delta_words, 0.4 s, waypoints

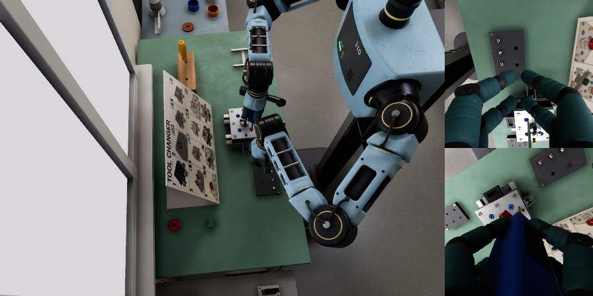R 81 1023 588, -1 100 1, -37 1 -93, 18, tips 20 -16 129, 19 18 130, -19 17 130, -19 -17 130. L 107 1073 440, 0 100 0, -100 0 -1, 3, tips 19 10 131, 19 -10 131, -19 -9 131, -19 10 131. Base. Camera 2106, -2 91 41, 100 2 0

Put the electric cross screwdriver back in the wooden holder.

R right 24 down 12 away 2 tipaway 1 ccw 1 close 14t498525487i500461475m500462475r502539474 L right 0 tipaway 0 close 1t500500500i500500500m500500500r500500500 B500500500
